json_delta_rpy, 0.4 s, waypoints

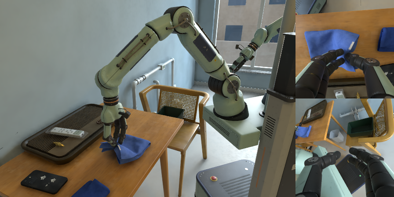R 339 -31 960, 9 66 -75, 67 -60 -44, 22, tips 0 -23 176, 15 22 178, -15 21 178. L -4 788 852, 0 0 -100, -71 71 1, 2, tips 0 13 177, 15 -11 178, -15 -11 179. Camera -782 873 1384, 87 -26 -41, -30 -95 -4

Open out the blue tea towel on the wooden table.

{"right": {"position": {"x": -0.1, "y": 16.9, "z": -1.6}, "grip": 0.17, "thumb": {"thumb_x": 0.0, "thumb_y": -1.6, "thumb_z": 0.0}, "index": {"index_x": 0.0, "index_y": 1.7, "index_z": 0.0}, "middle": {"middle_x": 0.0, "middle_y": 1.7, "middle_z": 0.0}}, "left": {"position": {"x": 20.5, "y": -19.8, "z": 57.9}, "rotation": {"roll": -0.1, "pitch": -0.5, "yaw": 8.6}, "grip": 0.00, "thumb": {"thumb_x": 0.0, "thumb_y": -6.0, "thumb_z": -2.0}, "index": {"index_x": 0.0, "index_y": 5.0, "index_z": -2.0}, "middle": {"middle_x": 0.0, "middle_y": 6.0, "middle_z": -3.0}}}
